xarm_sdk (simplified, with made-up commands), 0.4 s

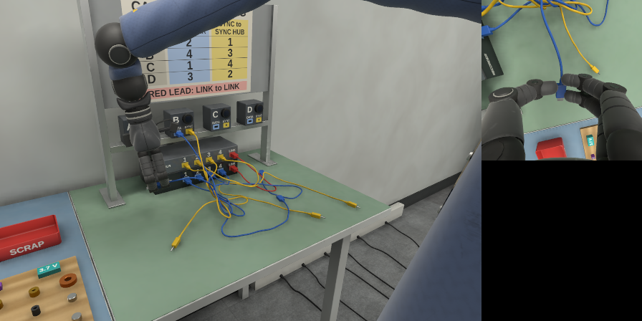R 804 116 919, -8 -15 -98, -97 25 4, 7, tips 0 -18 159, 15 8 161, -15 15 160. Base. Camera 63 336 1296, 78 -50 -38, -53 -85 2
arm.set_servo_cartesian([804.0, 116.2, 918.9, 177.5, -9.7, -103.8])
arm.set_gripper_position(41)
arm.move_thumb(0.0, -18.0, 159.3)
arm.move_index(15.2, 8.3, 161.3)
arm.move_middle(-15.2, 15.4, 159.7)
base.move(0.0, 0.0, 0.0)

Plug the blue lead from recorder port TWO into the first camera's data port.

arm.set_servo_cartesian([823.4, 121.8, 965.1, 174.7, -4.8, -140.1])
arm.set_gripper_position(0)
arm.move_thumb(0.0, -0.2, 148.1)
arm.move_index(15.2, -6.7, 151.7)
arm.move_middle(-15.2, 1.3, 152.7)
